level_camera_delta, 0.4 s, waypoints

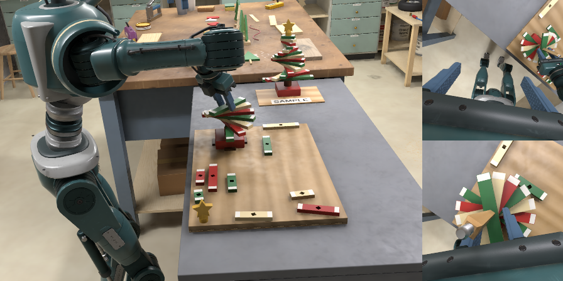R 10 553 1282, 29 91 30, 71 0 -71, 36. L -125 278 1481, 0 100 0, 44 0 -90, 110. Base. Camera 708, -3 47 88, 100 7 0

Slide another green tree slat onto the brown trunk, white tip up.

R498494498500500500500 L500500500
